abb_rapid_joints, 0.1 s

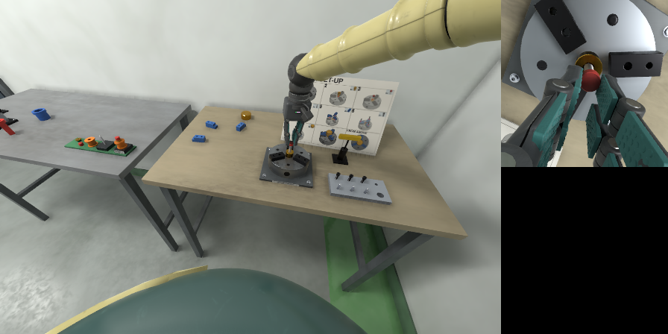R joints 135 -15 55 83 -32 -63 24, 622 339 131, 0 0 -100, -68 73 0, 17. Torso joints 530. Base. Head 44 44. Camera 110 57 522, 52 50 -69, 69 -72 0
MoveAbsJ [135.3,-14.7,55.3,82.7,-32.4,-62.9,24.3], vmax, fine, tool0;
g_MoveTo 16.6;
Set_torso [529.6];
Set_base [0.0,0.0,0.0];
Set_head [43.8,43.8];

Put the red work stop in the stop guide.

MoveAbsJ [135.1,-14.8,55.0,82.9,-32.5,-62.5,24.4], vmax, fine, tool0;
g_MoveTo 0.0;
